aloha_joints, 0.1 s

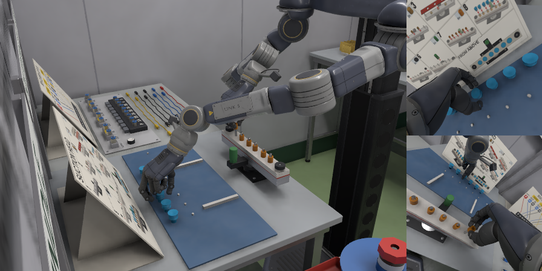R joints 42 45 -87 130 16 -105 62, 384 -100 120, 1 0 -100, 100 0 1, 6, tips 15 35 124, 24 56 125, 5 57 125, -10 43 56, -22 42 51. L joints 1 78 -104 38 63 -46 54, 702 24 28, 0 -1 -100, -100 1 0, 38, tips 14 -20 125, 24 -73 126, 6 -73 125, -10 -40 66, -21 -39 59. Torso joints 621. Base. Camera 946 848 625, -38 -81 -45, -90 44 -3
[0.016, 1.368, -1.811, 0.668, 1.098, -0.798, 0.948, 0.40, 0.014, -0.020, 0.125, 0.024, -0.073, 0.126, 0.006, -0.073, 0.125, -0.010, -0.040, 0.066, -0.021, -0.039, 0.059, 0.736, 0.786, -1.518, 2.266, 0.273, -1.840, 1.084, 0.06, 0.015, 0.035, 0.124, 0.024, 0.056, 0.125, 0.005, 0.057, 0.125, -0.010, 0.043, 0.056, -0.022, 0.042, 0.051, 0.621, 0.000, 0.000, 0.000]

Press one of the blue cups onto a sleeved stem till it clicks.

[0.014, 1.364, -1.811, 0.664, 1.095, -0.794, 0.948, 0.40, 0.015, -0.020, 0.125, 0.024, -0.073, 0.126, 0.006, -0.074, 0.125, -0.010, -0.040, 0.066, -0.021, -0.039, 0.059, 0.746, 0.781, -1.531, 2.264, 0.270, -1.832, 1.083, 0.00, 0.016, 0.044, 0.121, 0.022, 0.049, 0.123, 0.005, 0.052, 0.123, -0.010, 0.043, 0.056, -0.021, 0.041, 0.052, 0.621, 0.000, 0.000, 0.000]
